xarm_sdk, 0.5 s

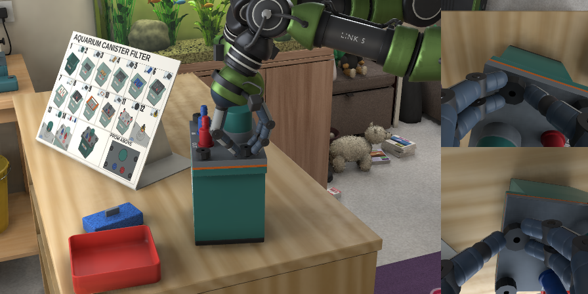R 637 -104 210, 1 14 -99, -31 94 13, 15, tips 0 -16 144, 12 15 146, -12 16 146. L 627 73 209, -11 -9 -99, 96 26 -13, 15, tips 0 17 144, 12 -15 146, -12 -15 146. Base. Camera 666 1128 672, 0 -92 -40, -100 0 -2
right.set_servo_cartesian([636.7, -104.4, 210.1, 172.5, 2.9, -162.3])
right.set_gripper_position(100)
right.move_thumb(0.0, -16.3, 144.5)
right.move_index(11.5, 14.7, 146.0)
right.move_middle(-11.5, 16.4, 146.1)
left.set_servo_cartesian([627.2, 73.4, 209.0, -172.4, 3.5, 105.5])
left.set_gripper_position(100)
left.move_thumb(0.0, 16.6, 144.0)
left.move_index(11.5, -15.2, 145.6)
left.move_middle(-11.5, -15.5, 145.7)
base.move(0.0, 0.0, 0.0)

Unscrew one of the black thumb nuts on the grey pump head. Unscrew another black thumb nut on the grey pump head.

right.set_servo_cartesian([639.5, -102.6, 211.3, 172.8, 3.3, -99.3])
right.set_gripper_position(0)
right.move_thumb(0.0, 5.2, 134.9)
right.move_index(11.5, -2.6, 138.9)
right.move_middle(-11.5, -1.0, 139.8)
left.set_servo_cartesian([624.7, 74.0, 208.9, -172.6, 3.1, 168.6])
left.set_gripper_position(0)
left.move_thumb(0.0, -10.8, 128.7)
left.move_index(11.5, 7.3, 135.5)
left.move_middle(-11.5, 8.0, 135.6)
base.move(0.1, 0.0, 0.0)
